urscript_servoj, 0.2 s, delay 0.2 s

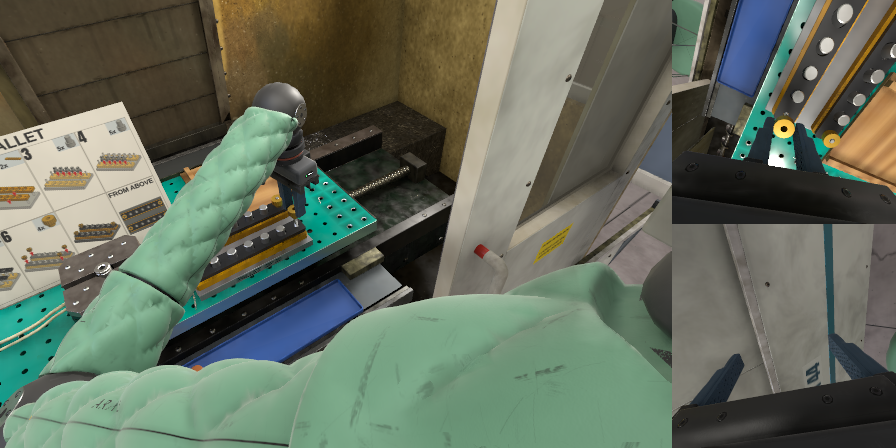R joints -28 53 -54 113 -69 -50 16, 240 -276 724, 81 8 -58, -57 -10 -81, 110. L joints 42 38 -53 108 56 -103 162, 703 174 1047, 0 0 -100, 95 32 0, 26. Torso joints 931. Base. Camera 135 370 1568, 64 -32 -70, -49 -87 -4
servoj([-0.4941, 0.9177, -0.9473, 1.9725, -1.1993, -0.8804, 0.2848]) # right
rq_move(0) # right
servoj([0.7351, 0.6680, -0.9192, 1.8931, 0.9826, -1.7954, 2.8334]) # left
rq_move(195) # left
set_torso([0.931])
set_base([0.000, 0.000, 0.0000])

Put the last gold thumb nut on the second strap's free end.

servoj([-0.4945, 0.9180, -0.9474, 1.9728, -1.2001, -0.8806, 0.2854]) # right
servoj([0.7385, 0.6641, -0.9221, 1.8783, 0.9830, -1.7892, 2.8429]) # left
rq_move(255) # left
set_base([0.000, 0.000, -0.0004])
